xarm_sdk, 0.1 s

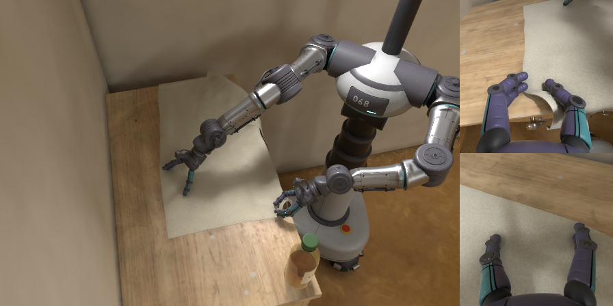R 547 -363 892, 64 -33 -70, -40 -91 6, 83, tips 0 -50 96, 8 49 97, -8 49 97. L 483 -80 894, 59 -63 -50, -79 -57 -21, 20, tips 0 16 96, 8 -15 97, -8 -15 97. Camera 1003 78 1790, -54 -32 -78, -51 86 0
right.set_servo_cartesian([547.4, -363.4, 891.6, 175.2, -45.8, -20.2])
right.set_gripper_position(850)
right.move_thumb(0.0, -50.0, 96.0)
right.move_index(7.6, 49.4, 96.9)
right.move_middle(-7.6, 49.4, 96.5)
left.set_servo_cartesian([482.7, -80.5, 894.4, -157.5, -57.0, -73.3])
left.set_gripper_position(205)
left.move_thumb(0.0, 16.2, 96.3)
left.move_index(7.6, -15.4, 97.1)
left.move_middle(-7.6, -15.0, 97.0)

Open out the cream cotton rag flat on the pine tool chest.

right.set_servo_cartesian([547.4, -363.6, 890.5, 175.1, -45.7, -20.1])
right.move_thumb(0.0, -49.0, 96.7)
right.move_index(7.6, 48.6, 96.7)
right.move_middle(-7.6, 47.9, 97.4)
left.set_servo_cartesian([482.8, -80.8, 894.4, -157.4, -57.0, -73.3])
left.set_gripper_position(212)
left.move_thumb(0.0, 16.4, 96.3)
left.move_index(7.6, -15.2, 97.2)
left.move_middle(-7.6, -14.8, 96.9)
